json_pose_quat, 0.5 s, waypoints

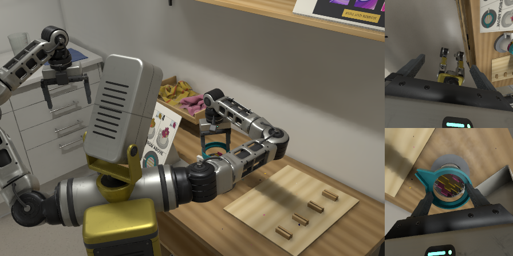R 447 -353 165, 0 0 -100, 6 100 0, 81. L 383 127 462, 0 0 -100, 0 -100 0, 110. Base. Camera -844 -74 1026, 85 -13 -50, -18 -98 -6
{"right": {"position": [0.447, -0.353, 0.165], "rotation": [0.000, 0.031, 1.000, -0.001], "gripper": 0.081}, "left": {"position": [0.383, 0.127, 0.462], "rotation": [0.000, -1.000, -0.001, 0.000], "gripper": 0.110}, "base": [0.000, 0.000, 0.000]}

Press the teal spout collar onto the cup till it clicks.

{"right": {"position": [0.450, -0.351, 0.156], "rotation": [0.001, 0.037, 0.999, -0.001], "gripper": 0.087}}
